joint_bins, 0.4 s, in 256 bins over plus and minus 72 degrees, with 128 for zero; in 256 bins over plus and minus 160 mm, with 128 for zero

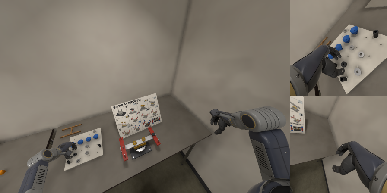R joints 82 51 -54 123 42 -105 27, 393 -390 369, 0 0 -100, 92 -39 0, 44, tips 15 18 124, 24 76 125, 6 76 125, -10 40 66, -22 39 59. L joints 85 32 -65 65 48 -48 -32, 457 496 56, 0 0 -100, -100 -9 0, 39, tips 15 -20 125, 24 -74 125, 7 -73 125, -10 -40 66, -21 -39 59. Torso joints 780. Base. Camera 119 -6 805, 79 -5 -61, -7 -100 0

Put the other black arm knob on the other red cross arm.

128 128 128 128 128 128 128 117 128 128 128 128 128 128 128 128 128 128 128 128 128 128 128 127 128 128 125 129 130 126 103 128 128 128 128 128 128 128 128 128 128 128 128 128 128 128 128 128 128 128
